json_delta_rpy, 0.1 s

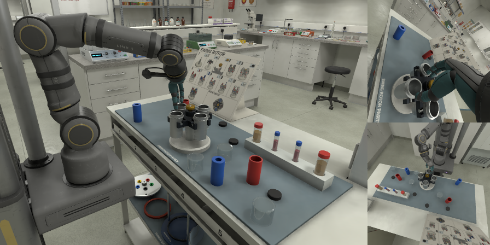R 359 -56 175, 6 -3 -100, 67 74 2, 53, tips 13 6 104, 18 71 105, 3 73 105. Base. Camera -64 -711 462, 51 75 -42, 83 -56 1

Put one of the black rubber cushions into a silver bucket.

{"arm": {"position": {"x": 18.6, "y": 3.1, "z": 3.5}, "rotation": {"roll": 0.0, "pitch": 0.3, "yaw": -3.9}, "grip": 0.57, "thumb": {"thumb_x": 0.1, "thumb_y": 1.5, "thumb_z": 0.0}, "index": {"index_x": 0.0, "index_y": -1.8, "index_z": 0.0}, "middle": {"middle_x": 0.0, "middle_y": -1.1, "middle_z": 0.0}}}
